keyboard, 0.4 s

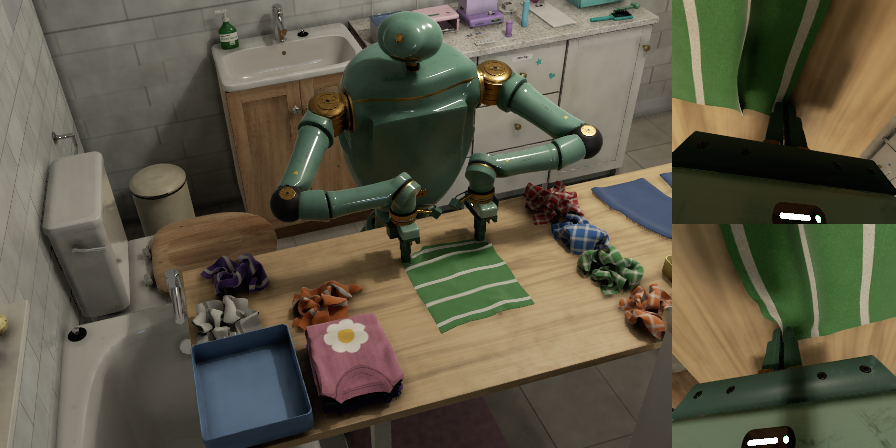R 100 1230 1413, 2 100 -7, 26 -8 -96, 3. L 309 1229 1484, 1 100 -7, -26 7 96, 4. Base. Camera 1243, -4 62 79, 100 7 0

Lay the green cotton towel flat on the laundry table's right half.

R> z2 L> a2 r13 w2 i3 j1 z41
